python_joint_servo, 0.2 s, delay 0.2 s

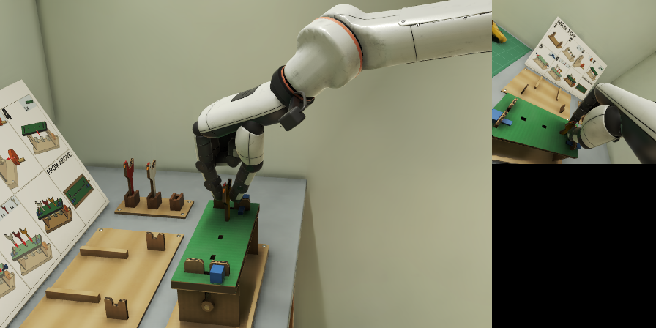R joints 7 -19 122 -18 38 -8, 551 -70 155, 11 -13 -99, 99 -11 12, 0, tips 15 55 177, 23 81 179, 9 64 89, -14 61 80, -31 59 72. Torso joints 316. Base. Camera 301 630 534, 27 -87 -41, -96 -29 -1
arm.servo_j([0.130, -0.327, 2.127, -0.316, 0.666, -0.137])
arm.gripper.move(0.000)
arm.move_thumb(0.015, 0.055, 0.177)
arm.move_index(0.023, 0.081, 0.179)
arm.move_middle(0.009, 0.064, 0.089)
arm.move_ring(-0.014, 0.061, 0.080)
arm.move_little(-0.031, 0.059, 0.072)
torso.move(0.316)
base.move(0.000, 0.000, 0.000)

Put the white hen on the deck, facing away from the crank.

arm.gripper.move(0.007)
arm.move_thumb(0.020, 0.046, 0.177)
arm.move_index(0.022, 0.086, 0.178)
arm.move_middle(0.009, 0.062, 0.100)
arm.move_ring(-0.014, 0.056, 0.087)
arm.move_little(-0.030, 0.056, 0.081)
